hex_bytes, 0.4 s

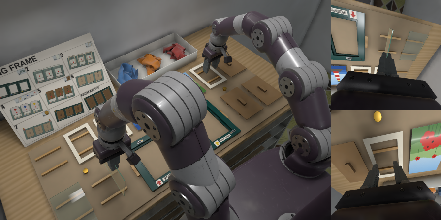R 187 783 879, -8 99 11, -81 0 -58, 42. L -171 705 360, -14 99 -8, -80 -16 -58, 1. Base. Camera 849, -1 78 63, 100 2 0

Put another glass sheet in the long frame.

8027FC8008008008008E57FC3577CA6297AF7F9FFF800800800
